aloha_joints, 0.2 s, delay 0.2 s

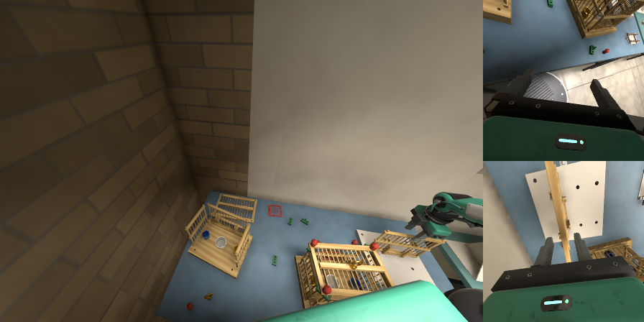R joints 66 94 -105 77 -79 53 -90, 327 -783 221, 0 -2 -100, -93 36 -1, 40. L joints -44 31 -44 132 4 -36 4, 113 14 168, 30 -66 -69, -70 -64 32, 110. Torso joints 851. Base. Head -10 40. Camera 134 -18 891, 75 -13 -64, -17 -98 0
[-0.771, 0.547, -0.767, 2.295, 0.063, -0.624, 0.068, 1.00, 1.152, 1.649, -1.830, 1.349, -1.380, 0.917, -1.564, 0.36, 0.851, 0.000, 0.000, 0.000, -0.176, 0.700]

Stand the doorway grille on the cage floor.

[-0.771, 0.547, -0.767, 2.295, 0.063, -0.623, 0.068, 1.00, 1.107, 1.600, -1.869, 1.315, -1.339, 0.830, -1.571, 0.36, 0.851, 0.000, 0.000, 0.000, -0.176, 0.701]
